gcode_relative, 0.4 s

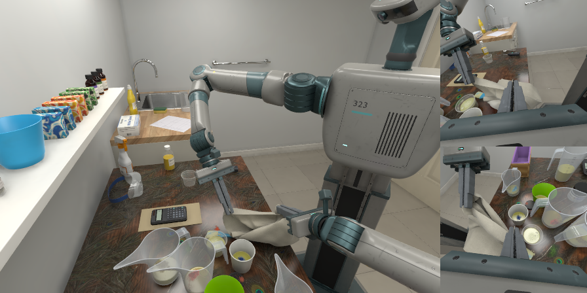R 354 -345 948, 22 59 -78, 81 -56 -19, 3. L 264 -192 962, -50 -73 -46, -81 58 -4, 4. Camera 862 -38 1508, -73 -50 -46, -56 83 0

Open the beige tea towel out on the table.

T1 G91 G1 X-23.9 Y-5.6 Z-38.5 A-2.7 B0.1 C2.0 S1.3
T2 G91 G1 X4.5 Y-18.6 Z7.2 A0.1 B-0.2 C-0.1 S0.0
